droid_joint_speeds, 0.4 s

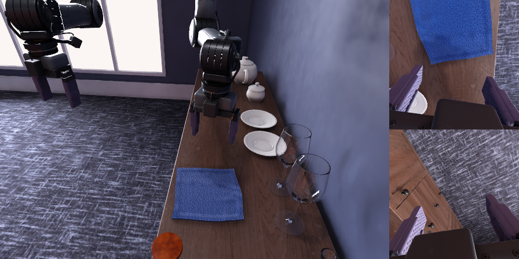R joints 26 -13 -21 73 -8 -102 32, 534 1 1042, 0 0 -100, 0 -100 0, 94. L joints 7 -1 31 92 -29 -100 -3, 430 409 967, 0 0 -100, 0 -100 0, 94. Torso joints 643. Base. Camera 919 550 1327, -77 -31 -56, -38 93 1

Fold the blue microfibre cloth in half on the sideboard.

[0.00, 0.00, 0.00, 0.00, 0.00, 0.00, 0.00, 0.00, 0.00, 0.00, 0.01, 0.00, 0.00, 0.00, -0.01, 0.00, 0.000, 0.070, -0.042, -0.498]
